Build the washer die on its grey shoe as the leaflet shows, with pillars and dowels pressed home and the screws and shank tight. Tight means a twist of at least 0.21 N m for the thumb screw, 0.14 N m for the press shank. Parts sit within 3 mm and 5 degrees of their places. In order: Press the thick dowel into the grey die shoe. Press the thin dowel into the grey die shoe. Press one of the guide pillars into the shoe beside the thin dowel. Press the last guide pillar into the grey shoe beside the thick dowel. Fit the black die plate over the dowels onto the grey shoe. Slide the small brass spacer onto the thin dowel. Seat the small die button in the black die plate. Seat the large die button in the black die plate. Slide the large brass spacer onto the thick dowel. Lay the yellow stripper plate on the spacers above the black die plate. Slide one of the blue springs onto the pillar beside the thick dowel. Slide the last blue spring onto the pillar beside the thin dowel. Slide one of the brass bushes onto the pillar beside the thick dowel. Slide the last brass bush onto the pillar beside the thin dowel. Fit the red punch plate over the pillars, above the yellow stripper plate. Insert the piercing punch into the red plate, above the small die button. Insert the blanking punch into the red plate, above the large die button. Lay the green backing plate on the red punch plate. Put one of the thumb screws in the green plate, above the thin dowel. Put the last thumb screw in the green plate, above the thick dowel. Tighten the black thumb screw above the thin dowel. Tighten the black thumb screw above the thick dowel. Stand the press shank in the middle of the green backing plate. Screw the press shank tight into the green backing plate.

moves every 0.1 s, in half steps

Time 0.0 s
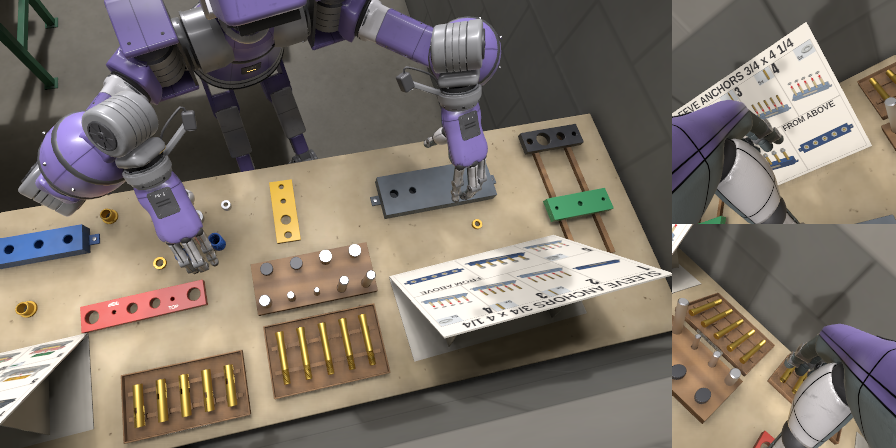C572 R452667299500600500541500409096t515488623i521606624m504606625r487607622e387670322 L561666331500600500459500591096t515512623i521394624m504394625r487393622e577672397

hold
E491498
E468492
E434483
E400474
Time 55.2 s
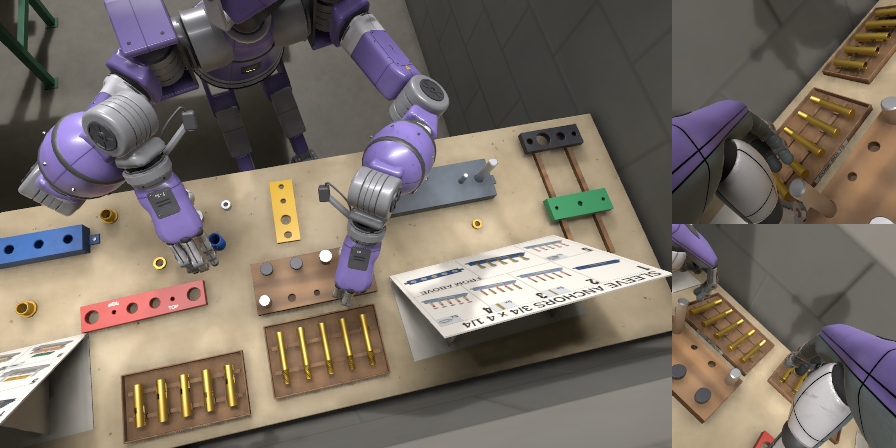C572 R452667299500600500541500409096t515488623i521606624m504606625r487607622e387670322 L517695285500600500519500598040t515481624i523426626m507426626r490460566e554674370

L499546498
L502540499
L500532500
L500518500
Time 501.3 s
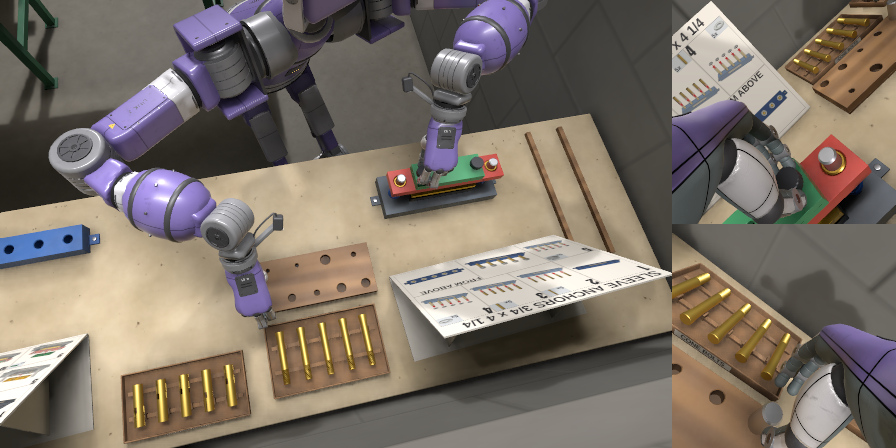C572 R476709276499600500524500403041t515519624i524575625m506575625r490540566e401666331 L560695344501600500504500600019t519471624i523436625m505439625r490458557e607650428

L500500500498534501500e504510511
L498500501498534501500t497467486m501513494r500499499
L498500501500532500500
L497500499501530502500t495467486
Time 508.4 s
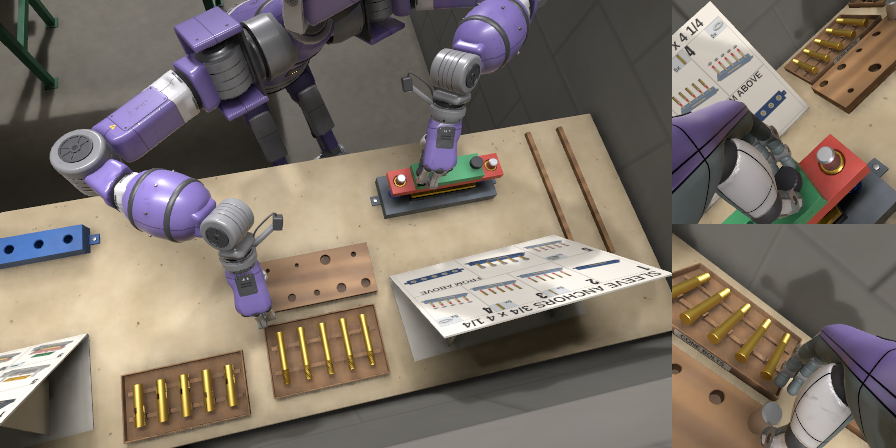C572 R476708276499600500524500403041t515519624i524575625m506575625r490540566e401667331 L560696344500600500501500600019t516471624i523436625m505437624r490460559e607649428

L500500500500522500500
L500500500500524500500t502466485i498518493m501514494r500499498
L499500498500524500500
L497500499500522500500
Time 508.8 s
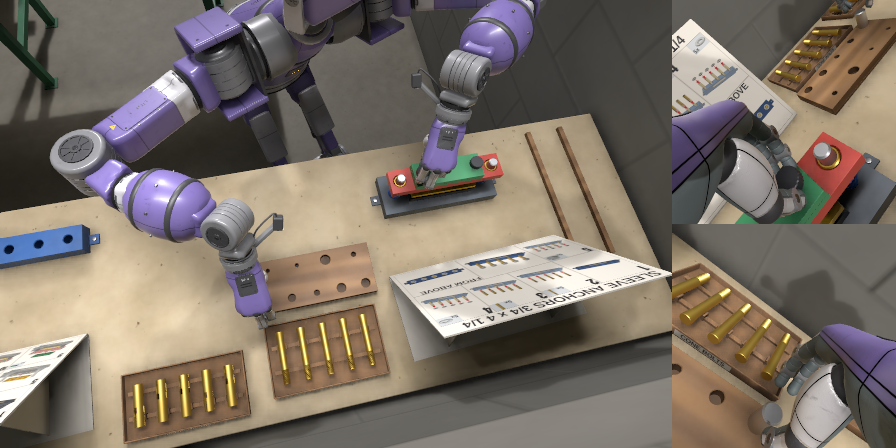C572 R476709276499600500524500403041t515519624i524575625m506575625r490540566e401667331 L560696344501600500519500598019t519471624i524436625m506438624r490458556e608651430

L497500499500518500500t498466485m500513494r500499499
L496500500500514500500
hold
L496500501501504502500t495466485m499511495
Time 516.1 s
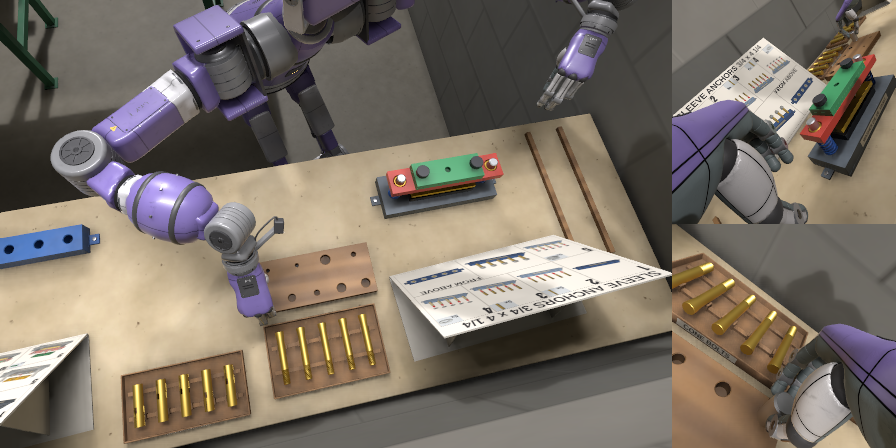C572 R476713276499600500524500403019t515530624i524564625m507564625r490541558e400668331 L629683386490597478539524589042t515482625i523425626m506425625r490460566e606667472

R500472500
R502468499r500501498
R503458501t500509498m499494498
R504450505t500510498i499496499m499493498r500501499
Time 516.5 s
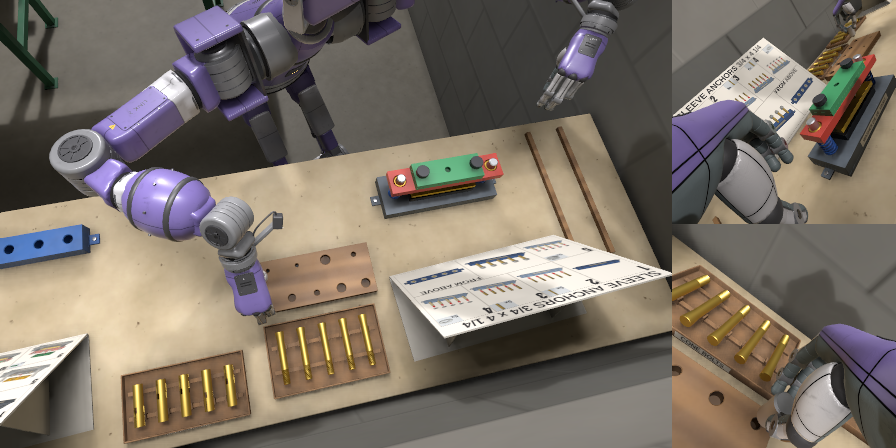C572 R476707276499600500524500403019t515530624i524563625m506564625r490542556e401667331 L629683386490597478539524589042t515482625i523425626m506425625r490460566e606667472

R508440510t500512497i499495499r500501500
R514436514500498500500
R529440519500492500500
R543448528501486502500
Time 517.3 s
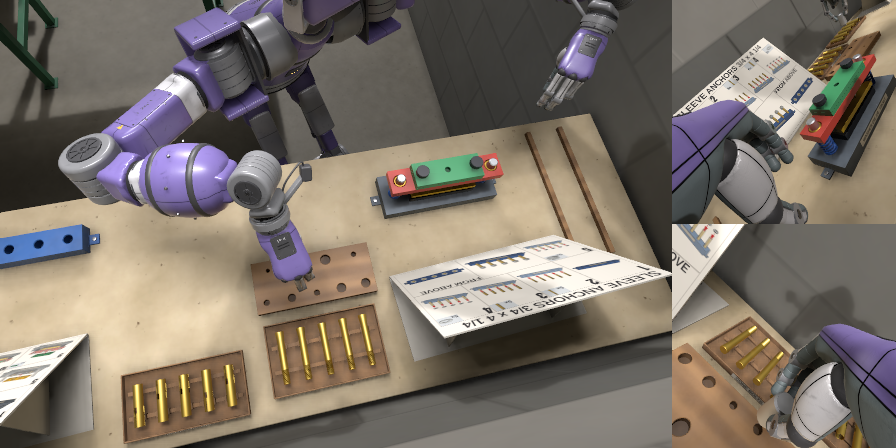C572 R496687291499600499544500410018t515531624i524563625m506564625r490543556e411658324 L629683386490597478539524589042t515482625i523425626m506425625r490460566e606667472

R586470557502472499500
R587470558502472499500
R585470557502474499500
R583470558500474500500
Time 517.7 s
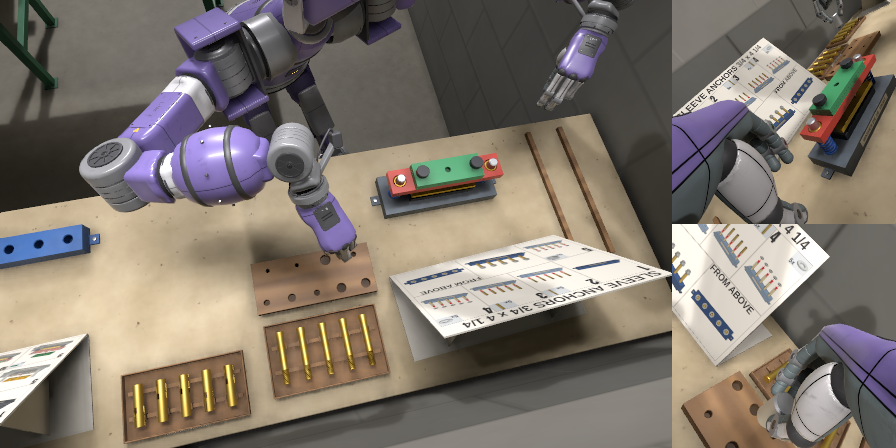C572 R513681303499600500560501420018t515531624i524563625m506564625r490543556e424652319 L629683386490597478539524589042t515482625i523425626m506425625r490460566e606667472

R585472557499472498500e567466485
R585476557499472498500e568468488
R582478556502472499500e570472492
R583480558502472499500e573476495
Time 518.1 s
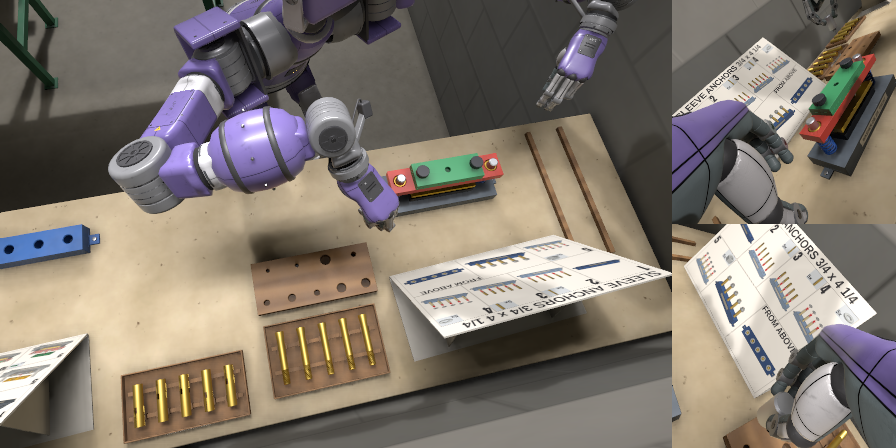C572 R531676315499600500575501434018t515531624i524563625m506564625r490543556e438646316 L629683386490597478539524589042t515482625i523425626m506425625r490460566e606667472

R580484557500474500500
R579490559499474498500
R574496559499474498500
R576496558499472498500
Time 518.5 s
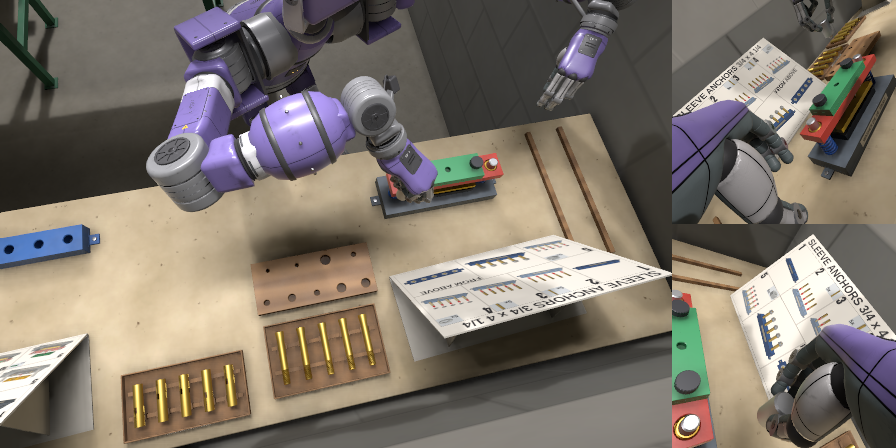C572 R547674327499600499586500449018t515531624i524563625m506564625r490543556e454642316 L629683386490597478539524589042t515482625i523425626m506425625r490460566e606667472

R576498556500474500500
R576498556502474499500e572490513
R576498556502472499500
R574496553499474498500
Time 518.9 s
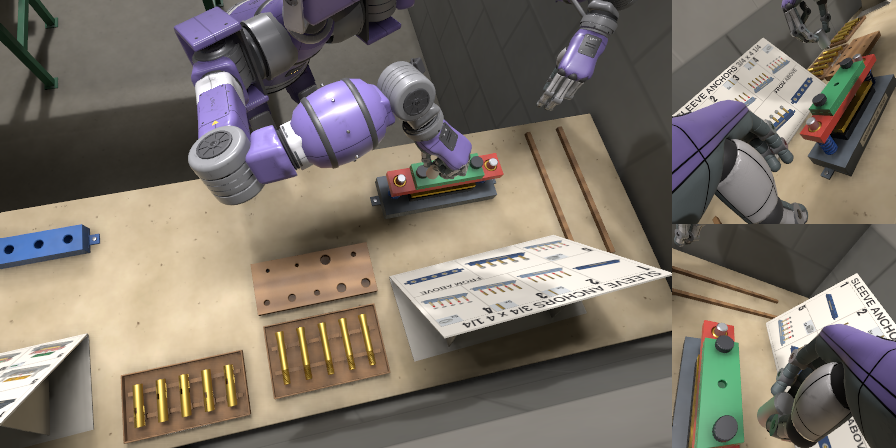C572 R563674338499600500594501467018t515531624i524563625m506564625r490543556e469641318 L629683386490597478539524589042t515482625i523425626m506425625r490460566e606667472

R568500549499476498500
R558504544499478498500
R541512533502484499500
R525516520502492499500
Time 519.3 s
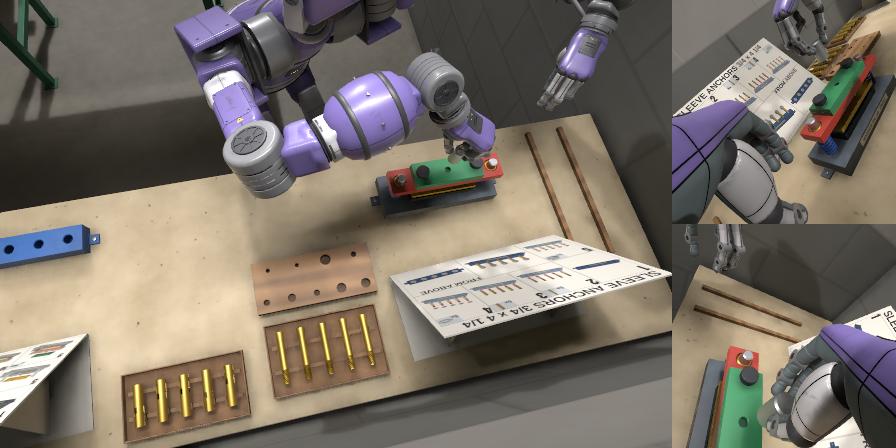C572 R573675346499600499598501479018t515531624i524563625m506564625r490543556e481642322 L629683386490597478539524589042t515482625i523425626m506425625r490460566e606667472

R513522510500496500500
R507526506
R503530503
R502532499
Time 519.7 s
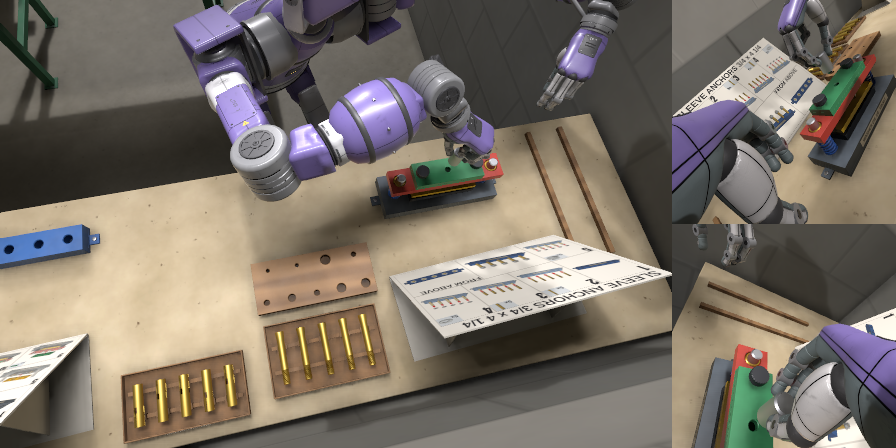C572 R575681348499600499598501481018t515531624i524563625m506564625r490543556e483644321 L629683386490597478539524589042t515482625i523425626m506425625r490460566e606667472

R501530497
R499526498
R500514500
R500504500t499511497m500493497
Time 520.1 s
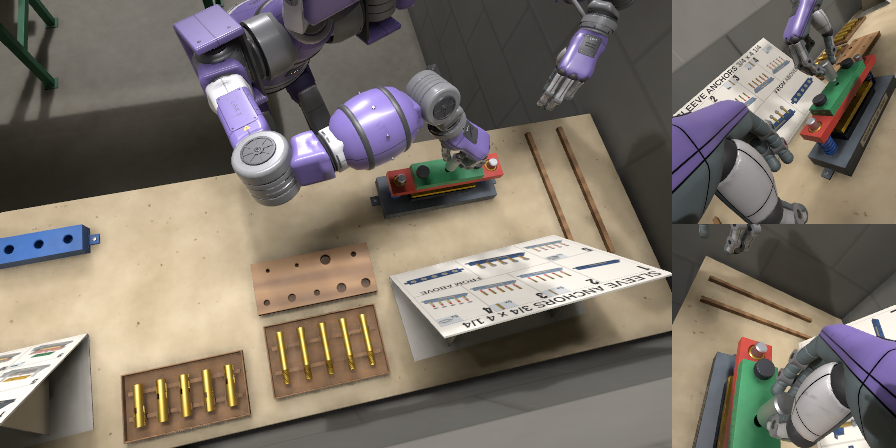C572 R575685347499600499598501481018t515531624i524563625m506564625r490543556e483647320 L629683386490597478539524589042t515482625i523425626m506425625r490460566e606667472

hold
hold
R498504501501498497500
R498508501
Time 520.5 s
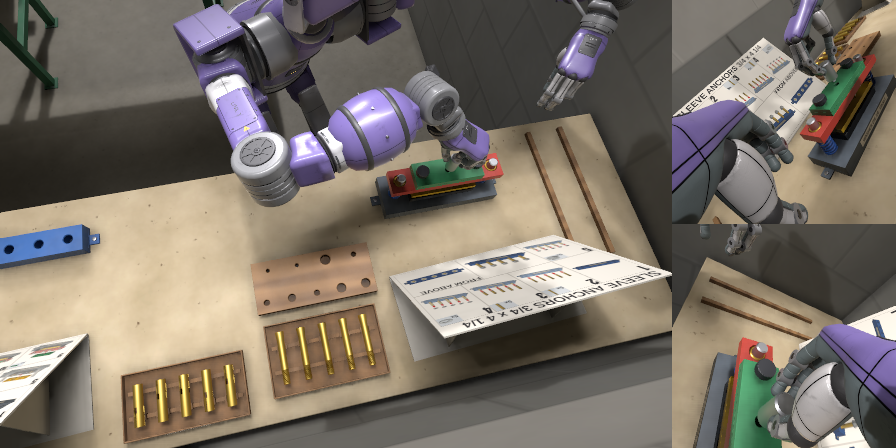C572 R575686347500600500598500481018t514531624i524563625m506564625r490543556e483647320 L629683386490597478539524589042t515482625i523425626m506425625r490460566e606667472

R498512501499500498500
R500510500499500498500
hold
Rt502511497
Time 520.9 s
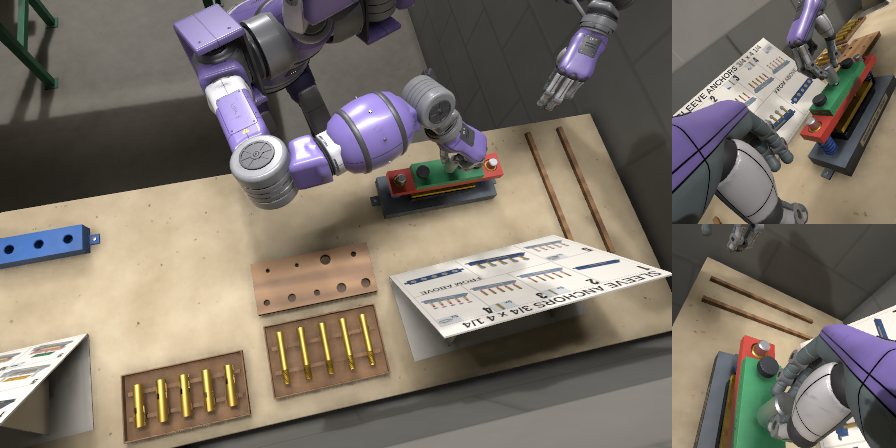C572 R575688347501600500598499482018t514531624i524563625m506564625r490543556e482649319 L629683386490597478539524589042t515482625i523425626m506425625r490460566e606667472

hold
hold
R500502500
hold
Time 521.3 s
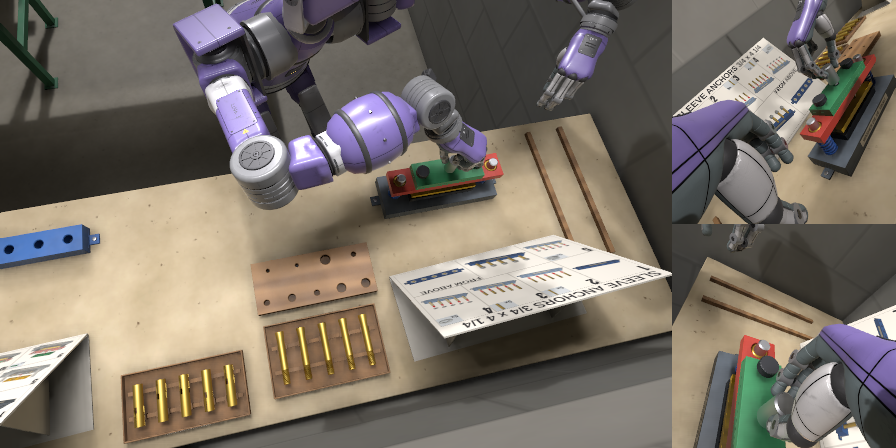C572 R575688347501600500598499482018t515530624i524563625m506564625r490543556e482649319 L629683386490597478539524589042t515482625i523425626m506425625r490460566e606667472

R499504503
hold
R501504502
R501506502
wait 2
R500506500500506500500t501515496i499494498m500492497
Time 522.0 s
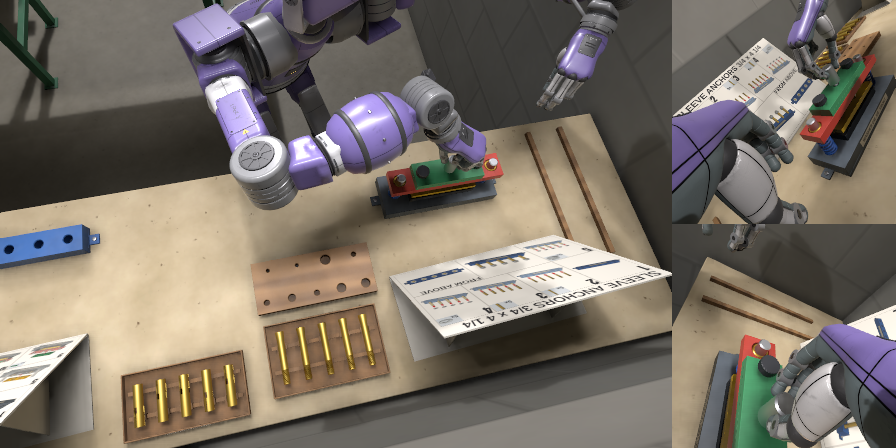C572 R575688347501600500598499481017t514530624i524562625m506564625r490543556e482649319 L629683386490597478539524589042t515482625i523425626m506425625r490460566e606667472

R500504500500512500500t501516495e501488504
R501504502500518500500
R500506500500524500500m500491497
R500504500500530500500
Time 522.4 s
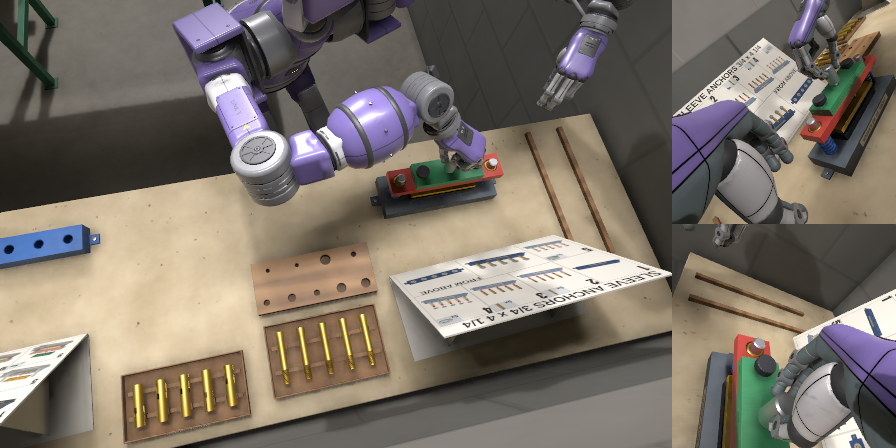C572 R575688348502600500595498470017t513531624i524562625m506564625r490543556e483646320 L629683386490597478539524589042t515482625i523425626m506425625r490460566e606666472

R500504500501534502500 L500500500
R500506500501536502500
R500506500498536501500t504515495
R500504500498536501500
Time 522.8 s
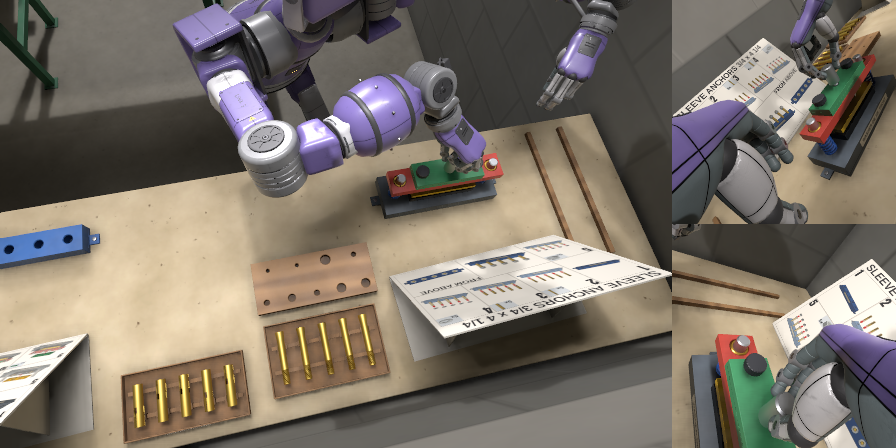C572 R575688348501600500587499451017t513531624i524562625m506564625r490543556e486643323 L628683386490597478539524589042t515482625i523425626m506425625r490460566e606666472

R500504500500536500500
R500504500501536502500
R500504500501536502500
R500504500500536500500
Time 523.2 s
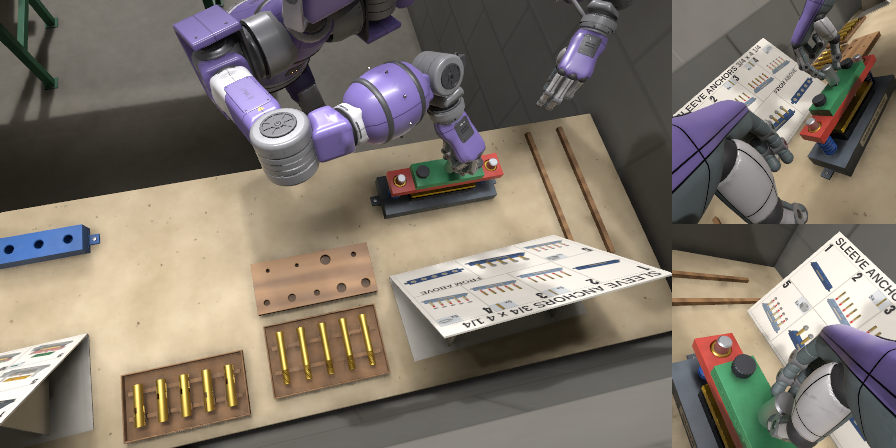C572 R575688347501600499572499431017t514531624i524562625m506564625r490543556e491640327 L628683386490597478539524589042t515482625i523425626m506425625r490460566e606666472

R498504501500536500500
R500504500498536501500
R500504500499536503500
R500504500501536502500
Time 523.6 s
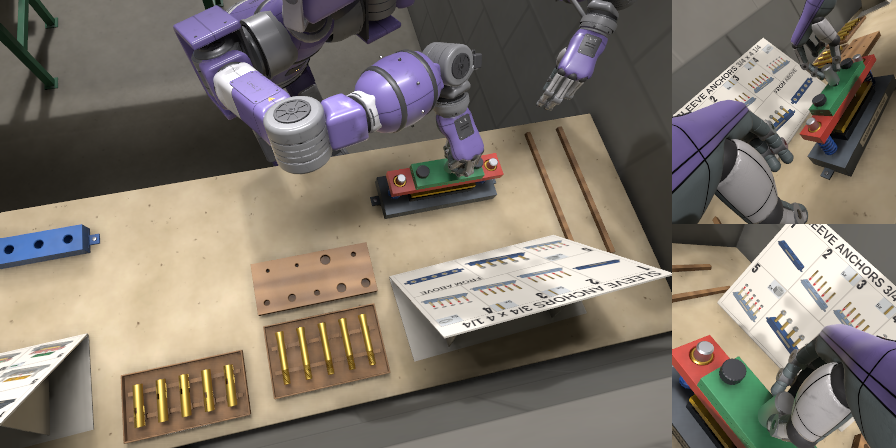C572 R575688347501600499552498415017t515531624i524563625m506564625r490543556e496638332 L629683386490597478539524589042t515482625i523425626m506425625r490460566e606666472

R499504498500536500500
R498504501500536500500e524492527
R498504501500536500500
R500504500501536502500
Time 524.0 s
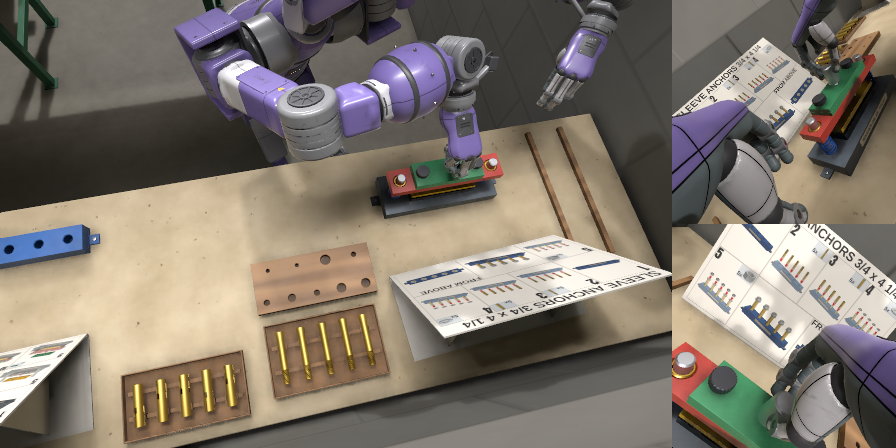C572 R575689347501600499526499404017t515531624i524563625m506564625r490543556e501637337 L629683386490597478539524589042t515482625i523425626m506425625r490460566e606667472

R500504500501536502500
R500504500498536501500
R500504500498536501500
R500504500500536500500
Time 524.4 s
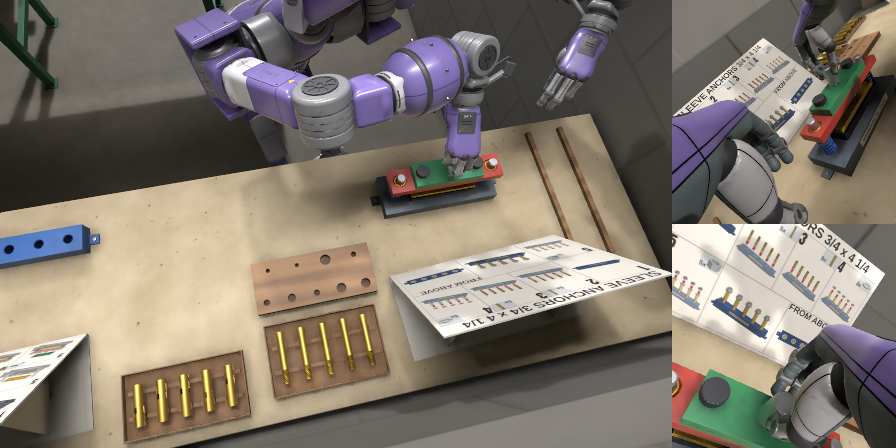C572 R575688347500600498502498400017t515531624i524563625m506564625r490543556e506637342 L629683386490597478539524589042t515482625i523425626m506425625r490460566e606667472

R498504501500536500500
R498504501501532502500
R500504500501526502500
R500504500500520500500
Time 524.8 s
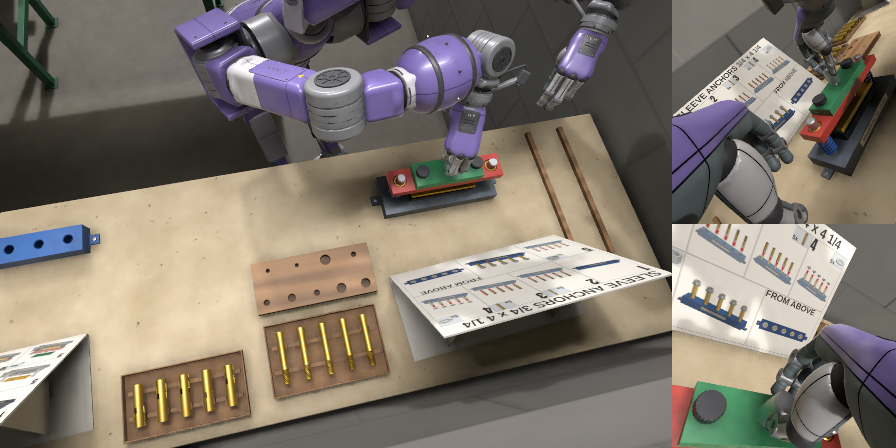C572 R575689347500600499479498402017t515531624i524563625m506564625r490543556e510639346 L629683386490597478539524589042t515482625i523425626m506425625r490460566e606667472

R498504501500514500500
R498504501500508500500
Rt501515496i498493498
hold
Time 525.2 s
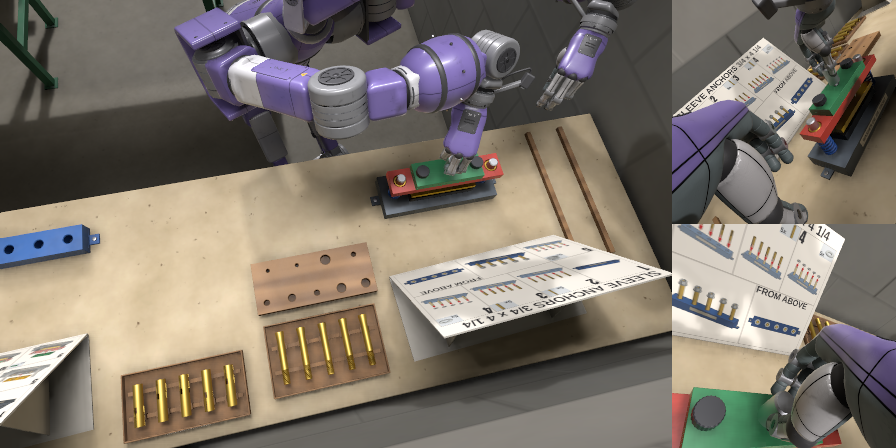C572 R575689347500600498473498404017t515531624i524563625m506563625r490543556e511639347 L629683386490597478539524589042t515482625i523425626m506425625r490460566e606667472

hold
Rt500508498i499496499m500496498
R498502501t500501500i501500500m500499500
R498500501t500499500i500501500m500501500
Rt500499500i500502500m500501500
Rt500498500i500502500m500502500
Rt500498500i500502500m500503500
Rt500492500i500508500m500508500r500499504
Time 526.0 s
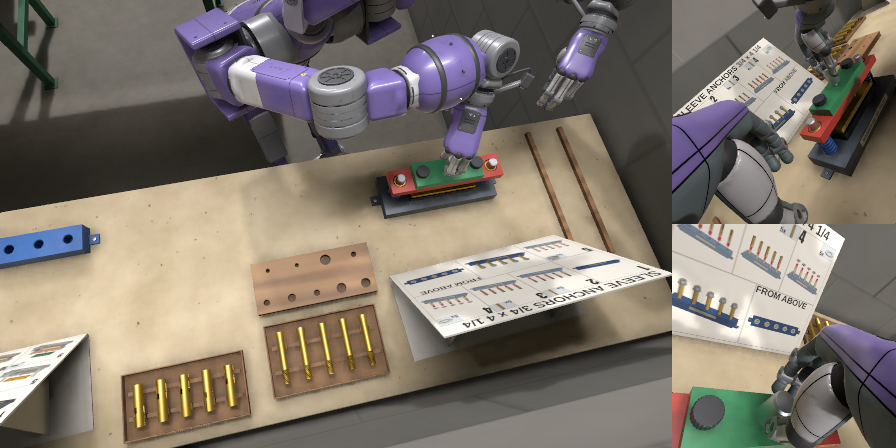C572 R575689347500600498473498404023t515528624i524566625m506566625r490543556e511639347 L629683386490597478539524589042t515482625i523425626m506425625r490460566e606667472

Ri500507500r500499505
Rr500499505
Rt500499500i500500501m501500500r500499505
R500490500t500498500i500502500m500502500r500499505
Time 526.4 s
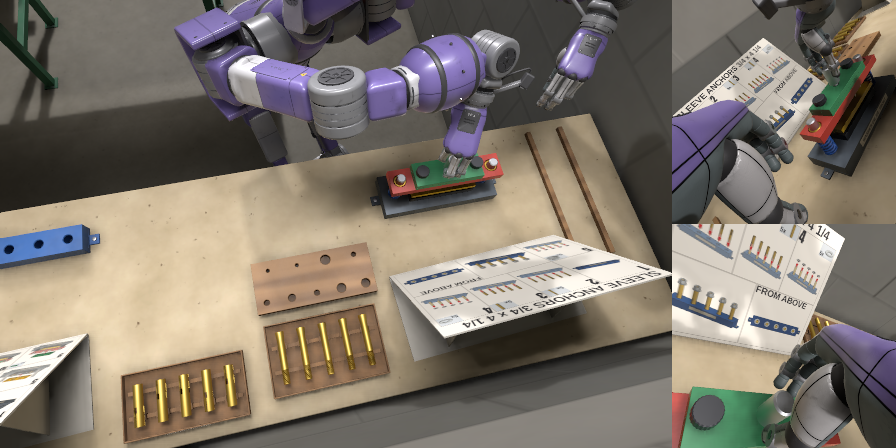C572 R575689347500600498473498404037t515521624i524573625m506573625r490541562e511639347 L629683386490597478539524589042t515482625i523425626m506425625r490460566e606667472

R502476499t500499500i500501500m500501500
R502462499t500496500i500504500m500504500
R499454498t500499500i500501500m500501500
R489458494500498500500t500497500i500503500m500503500
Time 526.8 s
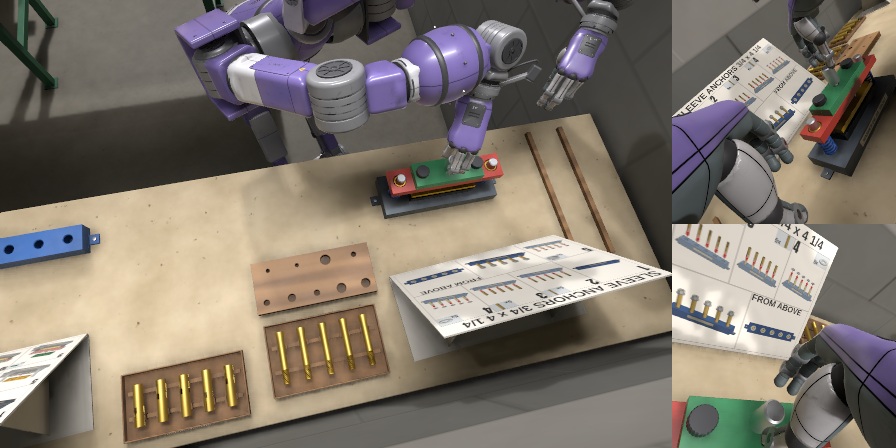C572 R575682347500600499473498404042t515518624i524575625m506576625r490541566e511636349 L629683386490597478539524589042t515482625i523425626m506425625r490460566e606667472

R475464486500494500500
R454478475501488502500
R431486460501484502500e426472441
R415494452502480499500e403462437
